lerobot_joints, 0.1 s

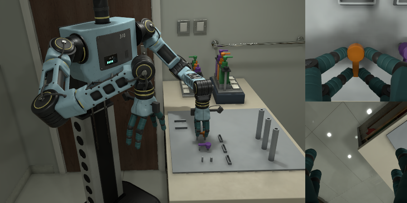R joints 55 45 -44 105 70 -114 -44, 471 -232 247, 0 0 -100, 0 100 0, 112, tips 19 -66 131, 19 66 131, -19 66 131, -19 -66 131. L joints 30 28 -45 95 40 -98 170, 454 157 47, 0 0 -100, 61 -79 0, 20, tips 19 17 130, 19 -19 130, -19 -10 130, -19 9 130. Torso joints 789. Base. Camera 980 -804 720, -58 69 -43, 78 63 -4
{"right_j1.pos": 54.9, "right_j2.pos": 44.8, "right_j3.pos": -43.7, "right_j4.pos": 104.9, "right_j5.pos": 69.8, "right_j6.pos": -114.0, "right_j7.pos": -44.2, "right_grip.pos": 100, "right_thumb_x.pos": 18.6, "right_thumb_y.pos": -65.9, "right_thumb_z.pos": 131.2, "right_index_x.pos": 18.6, "right_index_y.pos": 65.7, "right_index_z.pos": 131.2, "right_middle_x.pos": -18.6, "right_middle_y.pos": 65.7, "right_middle_z.pos": 131.2, "right_ring_x.pos": -18.6, "right_ring_y.pos": -65.7, "right_ring_z.pos": 131.2, "left_j1.pos": 29.7, "left_j2.pos": 28.1, "left_j3.pos": -44.8, "left_j4.pos": 95.4, "left_j5.pos": 39.9, "left_j6.pos": -97.6, "left_j7.pos": 169.8, "left_grip.pos": 18, "left_thumb_x.pos": 18.9, "left_thumb_y.pos": 17.3, "left_thumb_z.pos": 129.8, "left_index_x.pos": 18.6, "left_index_y.pos": -18.5, "left_index_z.pos": 130.3, "left_middle_x.pos": -18.6, "left_middle_y.pos": -10.4, "left_middle_z.pos": 130.2, "left_ring_x.pos": -18.6, "left_ring_y.pos": 9.4, "left_ring_z.pos": 130.4, "t1.pos": 788.8, "forward.pos": 0.0, "left.pos": 0.0, "turn_left.pos": 0.0}

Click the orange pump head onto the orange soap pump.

{"right_j1.pos": 54.9, "right_j2.pos": 44.8, "right_j3.pos": -43.7, "right_j4.pos": 104.9, "right_j5.pos": 69.8, "right_j6.pos": -113.9, "right_j7.pos": -44.2, "right_grip.pos": 100, "right_thumb_x.pos": 18.6, "right_thumb_y.pos": -65.8, "right_thumb_z.pos": 131.2, "right_index_x.pos": 18.6, "right_index_y.pos": 65.7, "right_index_z.pos": 131.2, "right_middle_x.pos": -18.6, "right_middle_y.pos": 65.7, "right_middle_z.pos": 131.2, "right_ring_x.pos": -18.6, "right_ring_y.pos": -65.7, "right_ring_z.pos": 131.2, "left_j1.pos": 30.8, "left_j2.pos": 28.6, "left_j3.pos": -43.3, "left_j4.pos": 98.4, "left_j5.pos": 41.4, "left_j6.pos": -101.4, "left_j7.pos": 170.6, "left_grip.pos": 4, "left_thumb_x.pos": 18.2, "left_thumb_y.pos": -2.5, "left_thumb_z.pos": 121.5, "left_index_x.pos": 18.6, "left_index_y.pos": 10.7, "left_index_z.pos": 115.5, "left_middle_x.pos": -18.6, "left_middle_y.pos": 17.6, "left_middle_z.pos": 112.9, "left_ring_x.pos": -18.6, "left_ring_y.pos": -18.7, "left_ring_z.pos": 112.0, "t1.pos": 788.9, "forward.pos": 0.0, "left.pos": 0.0, "turn_left.pos": 0.0}
